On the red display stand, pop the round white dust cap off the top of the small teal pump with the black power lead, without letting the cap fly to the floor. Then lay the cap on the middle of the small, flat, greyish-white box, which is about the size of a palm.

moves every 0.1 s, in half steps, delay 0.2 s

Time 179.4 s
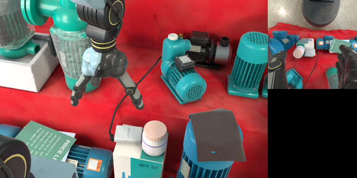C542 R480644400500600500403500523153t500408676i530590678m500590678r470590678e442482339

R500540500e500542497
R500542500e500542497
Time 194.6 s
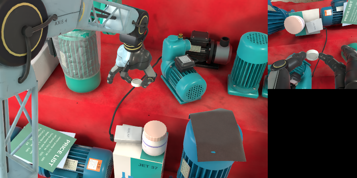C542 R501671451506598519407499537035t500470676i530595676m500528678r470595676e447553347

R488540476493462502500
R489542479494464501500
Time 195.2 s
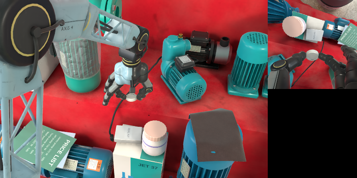C542 R496684444499599514400500498035t500470676i530595676m500528678r470595676e450554348

R494560488496464499500e514512531
R493568492495464496500
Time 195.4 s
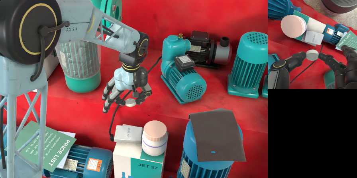C542 R495689443498599511401500484035t500470676i530595676m500528678r470595676e452555351

R492574497495466496500
R495578496497476498500
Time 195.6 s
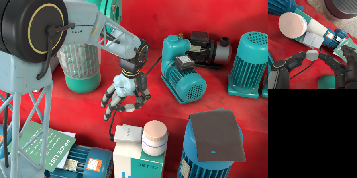C542 R495695441497600509404500471035t500470676i530595676m500528678r470595676e453556354

R499576494
R499564494
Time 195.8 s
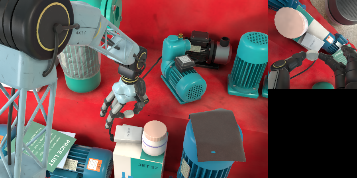C542 R494703441497600507409500459035t500470676i530595676m500528678r470595676e455558358

R498550496
R498534499
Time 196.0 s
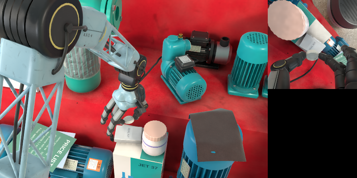C542 R494711440497600506411500455035t500470676i530595676m500528678r470595676e458560363

R498522499t500508498i500499500m500486496r500499500
R500510500t500505499m500491498
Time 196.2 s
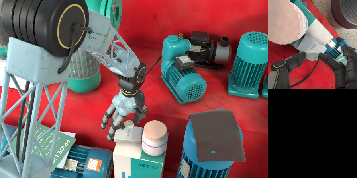C542 R494716440497600506411500455035t500470676i530595676m500528678r470595676e460562366

R500504500
Ri500501500r500501500
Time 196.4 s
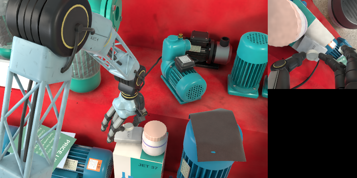C542 R494719440497600506411500455035t500470676i530594676m500528678r470594676e461563367

hold
hold
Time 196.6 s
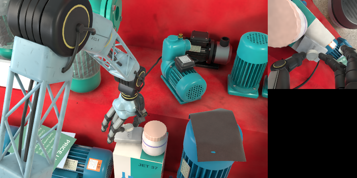C542 R494719440497600506411500455036t500469676i530593676m500528678r470593676e461563367

R500504500500498500500
R500508503
R500512503
